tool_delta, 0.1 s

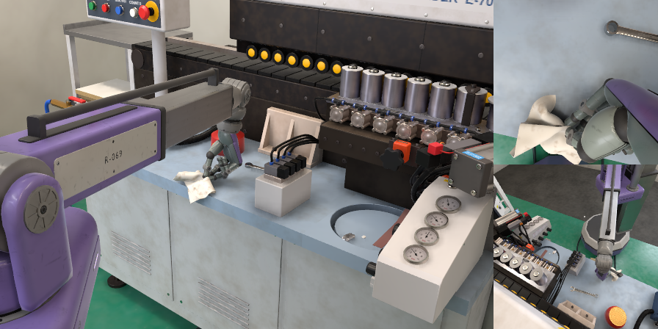R -94 606 1266, -63 68 -37, 59 73 35, 0, tips 16 45 119, 23 57 122, 6 54 121, -8 29 64, -17 31 56. Camera 669, 1 41 91, 100 -2 0

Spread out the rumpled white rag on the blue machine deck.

R502509493498500500500t501511495i499492498m500495497r500500499l501500501
